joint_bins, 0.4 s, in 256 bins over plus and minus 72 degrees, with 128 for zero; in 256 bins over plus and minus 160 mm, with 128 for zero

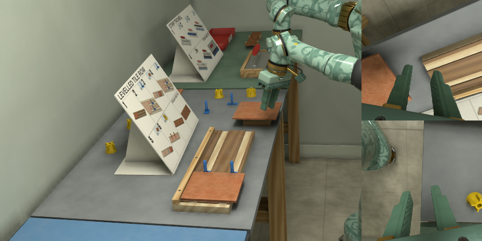R joints 118 59 -94 131 -115 111 -40, 400 -230 135, 0 0 -100, 97 -26 0, 26. L joints 100 22 -80 91 111 -104 35, 580 48 119, 23 -15 -96, 89 42 15, 26. Torso joints 229. Base. Camera 1231 1647 799, -20 -90 -38, -96 26 -10

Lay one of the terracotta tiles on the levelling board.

128 128 128 128 128 128 128 61 128 132 126 144 116 138 164 60 128 128 128 128
